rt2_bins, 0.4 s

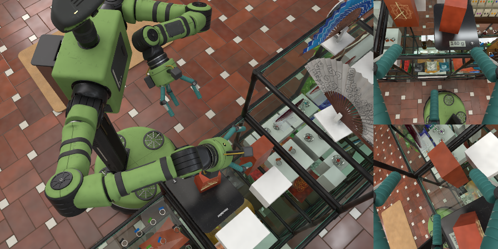R 532 -279 195, 58 48 -66, 61 -79 -3, 102. L 360 -155 181, 53 -59 -61, -44 -81 39, 102. Camera 445 -636 1077, -7 42 -90, 99 11 -3

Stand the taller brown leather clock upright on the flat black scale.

0 146 133 112 124 127 143 0 128 128 128 128 128 128 0
